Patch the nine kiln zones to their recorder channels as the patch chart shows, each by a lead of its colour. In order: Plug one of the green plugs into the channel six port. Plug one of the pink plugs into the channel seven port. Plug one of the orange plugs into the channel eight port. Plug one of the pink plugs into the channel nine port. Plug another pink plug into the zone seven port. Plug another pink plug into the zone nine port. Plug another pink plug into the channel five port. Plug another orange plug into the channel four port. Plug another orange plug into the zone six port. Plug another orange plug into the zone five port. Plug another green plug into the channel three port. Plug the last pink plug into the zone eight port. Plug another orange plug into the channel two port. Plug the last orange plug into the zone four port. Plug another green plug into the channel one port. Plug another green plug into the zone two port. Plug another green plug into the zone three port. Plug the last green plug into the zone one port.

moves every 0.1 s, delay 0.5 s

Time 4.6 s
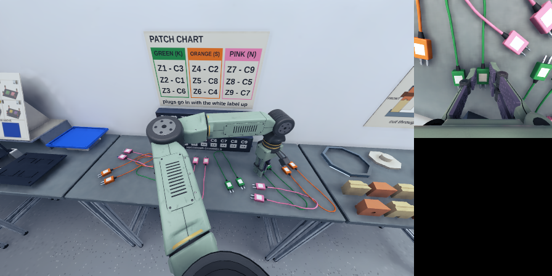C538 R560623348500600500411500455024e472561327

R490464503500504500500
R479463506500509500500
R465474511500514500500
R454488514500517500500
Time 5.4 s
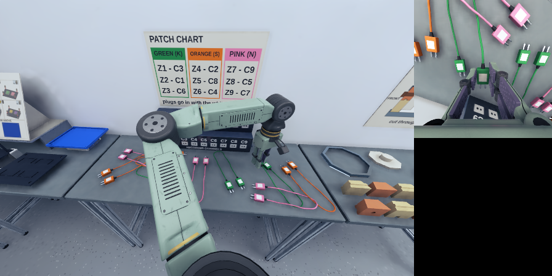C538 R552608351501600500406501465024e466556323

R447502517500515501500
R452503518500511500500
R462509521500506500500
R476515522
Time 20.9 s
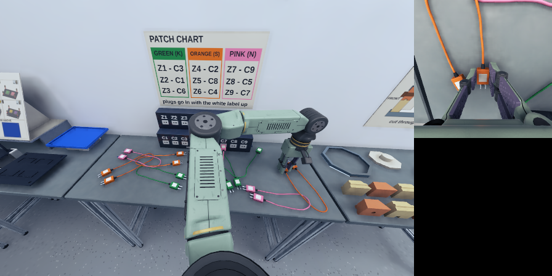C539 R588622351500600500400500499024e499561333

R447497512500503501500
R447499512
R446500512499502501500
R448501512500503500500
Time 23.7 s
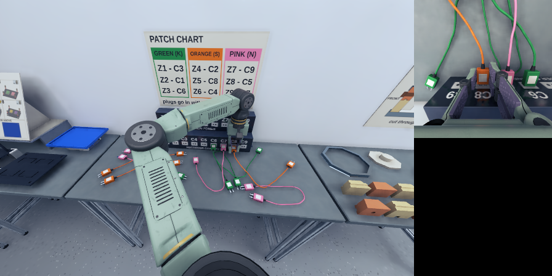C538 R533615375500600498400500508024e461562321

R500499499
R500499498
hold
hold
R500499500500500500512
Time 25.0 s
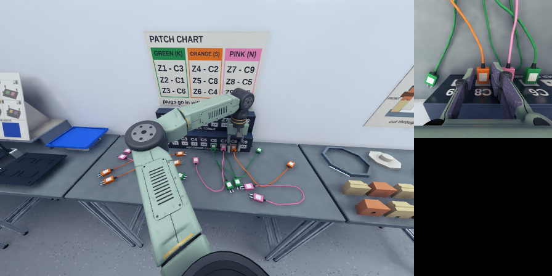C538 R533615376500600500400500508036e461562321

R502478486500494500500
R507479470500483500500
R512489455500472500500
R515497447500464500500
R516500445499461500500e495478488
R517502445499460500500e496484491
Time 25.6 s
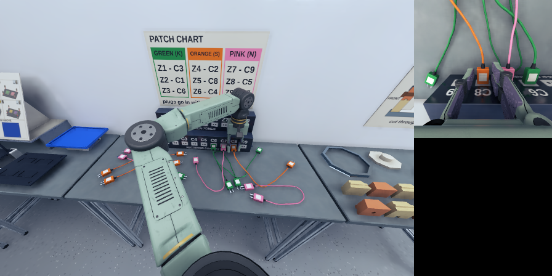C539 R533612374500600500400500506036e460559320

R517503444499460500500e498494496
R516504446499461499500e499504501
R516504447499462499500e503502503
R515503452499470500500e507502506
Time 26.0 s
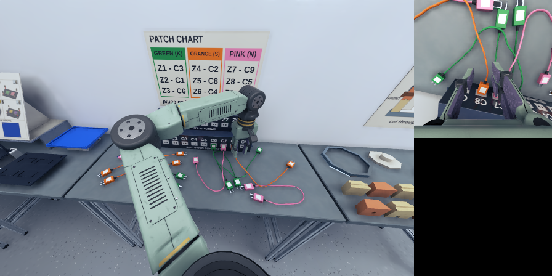C538 R537607359500600501404500472036e457554316

R513503458499479500500e508508509
R510504467499488500500e507509509
R507504478499495500500
R504502489
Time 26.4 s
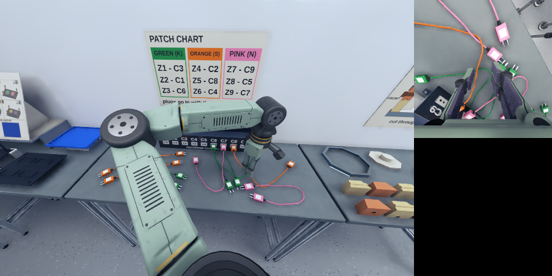C538 R545609333500600501440501420036e457550314

hold
hold
hold
R500510502499499499500
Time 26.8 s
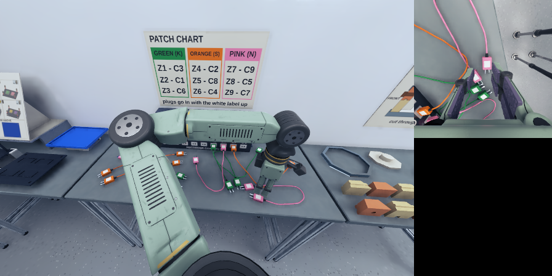C538 R550610318499600501463501407036e460552317

R500521503499498499500
R500526502
R500523501
R500518500
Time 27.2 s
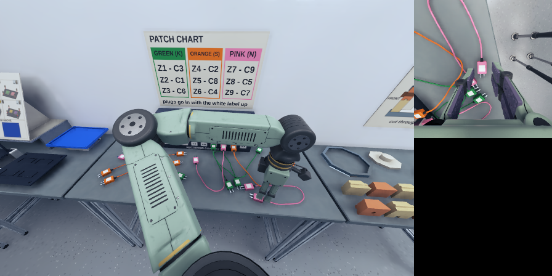C538 R551610316499600500463500407036e461552318

R500513500
R500507500
R500503500
hold
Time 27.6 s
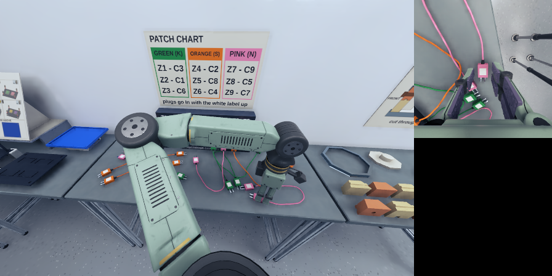C539 R551617317500600499465499406036e460555318

hold
R500500500500499500464
hold
hold
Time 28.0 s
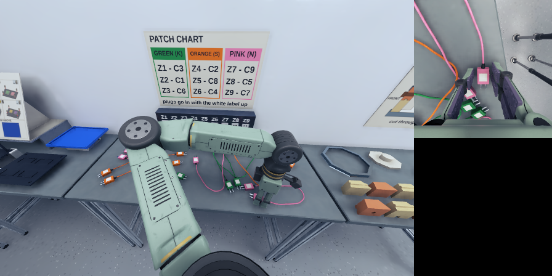C538 R551623317500600499465499406036e460558319

hold
hold
hold
hold
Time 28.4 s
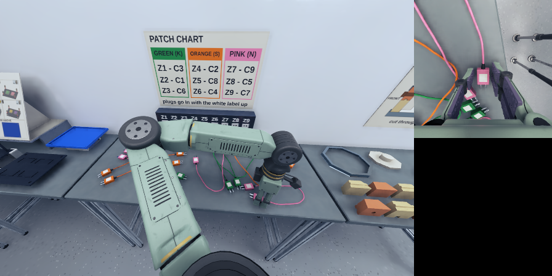C538 R551623317500600499465499406031e460558319

hold
hold
hold
R500486500500501500500
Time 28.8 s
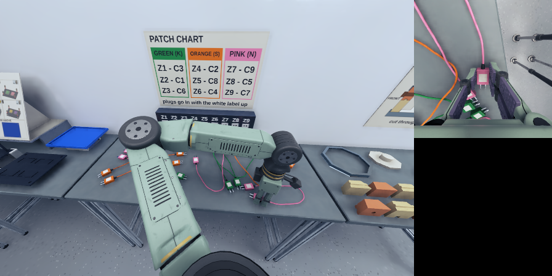C538 R551623317500600499465499406024e460558319

R500473503500504500500
R498466515500516500500
R496469529500531500500
R494479541500541500500
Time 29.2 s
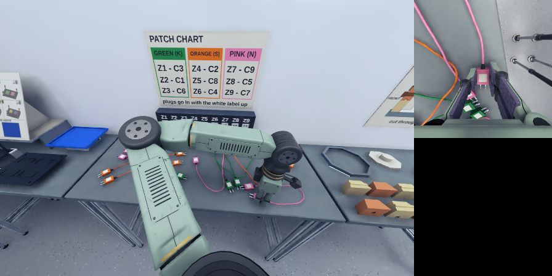C538 R551623317500600499465499406024e460558319

R494490548501546500500
R493497550501549500500
R494499551501549500500e504505504
R494500552501545500500e506498503
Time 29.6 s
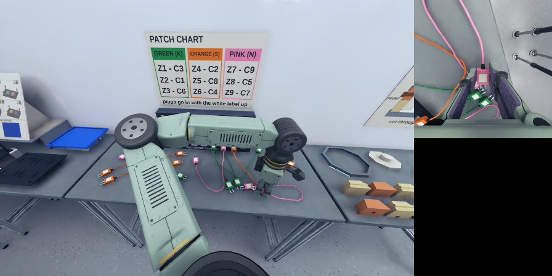C538 R550611323501600499446500416024e459556319

R494501552501539500500
R495508549501526500500
R497514543
R498517532502503500500
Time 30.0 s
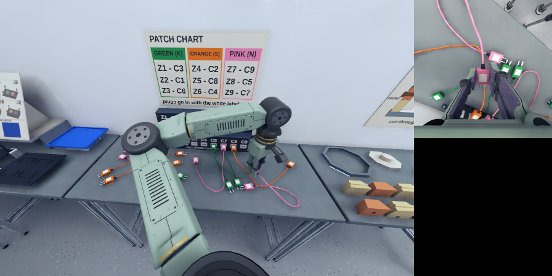C538 R547608340501600499408501461024e460563321

R500515520
R500510509
hold
hold
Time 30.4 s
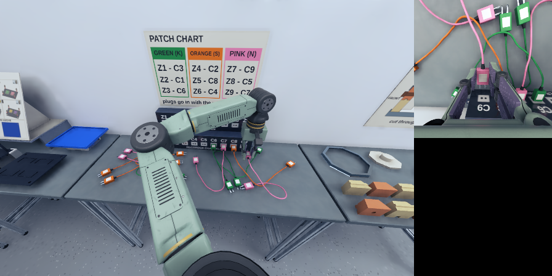C539 R545611362501600498400501507024e465565324

hold
R501499502500500501500
R501498505500501501500
R501499507
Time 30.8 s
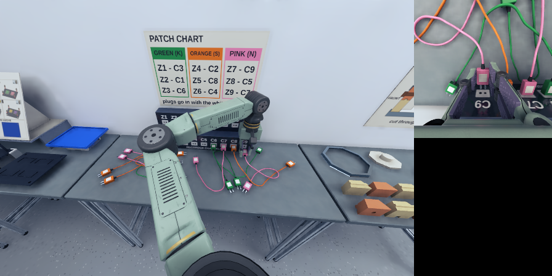C538 R545615368501600500400501507024e466567325

R501500508
R501500509
R501500509
R501500510
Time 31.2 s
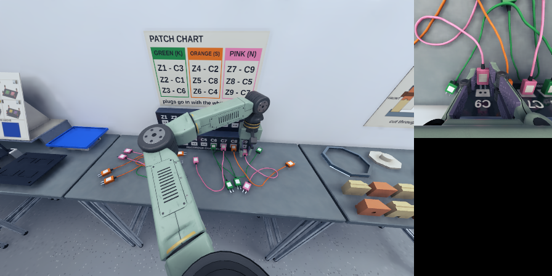C538 R545615368500600500400500507024e466567325

R501499511
R501499511
R501499511
R501499510
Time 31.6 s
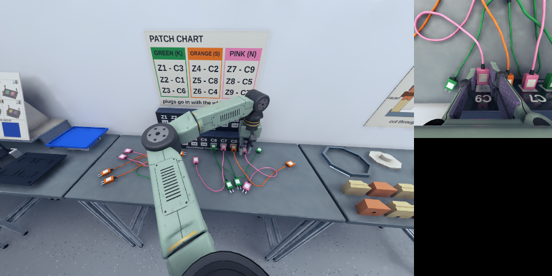C538 R545615372500600499400500508024e469567326

hold
hold
R501499502
R500499499
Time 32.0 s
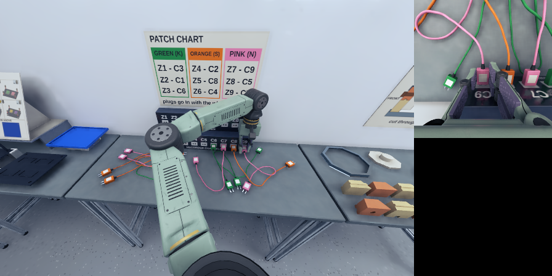C538 R545615375500600498400500508024e471567328

R500499498
hold
hold
R500499500500500500512
R500499501
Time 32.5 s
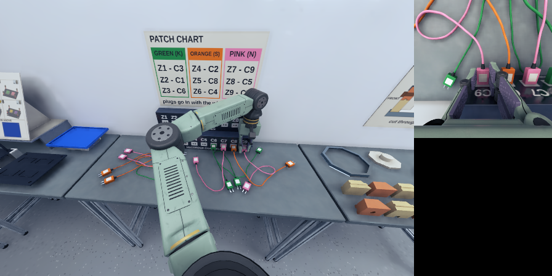C538 R545615374500600499400500508024e470567327

hold
hold
hold
hold
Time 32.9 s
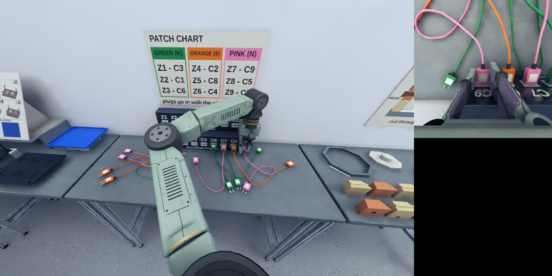C539 R545615374500600500400500508024e470567327

hold
hold
R500489495500493500500
R500479489500484500500
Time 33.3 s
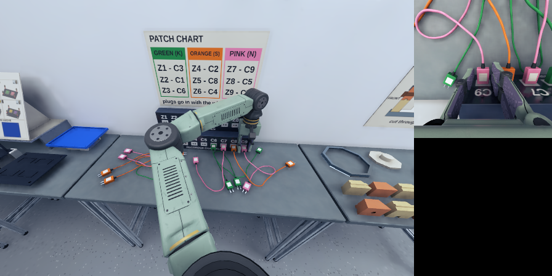C538 R545615375500600500400500508036e470567327

R499480484500472500500
R498488481500463500500
R498495479500458500500
R497498478500457500500
R498500478499457500500
R498500479499457500500
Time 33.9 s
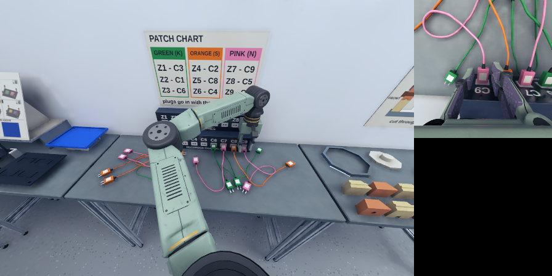C539 R545610372500600500400500497036e469564326

R498501478499456500500
R498501478500456500500
R498501478500457500500
R498501479500457500500
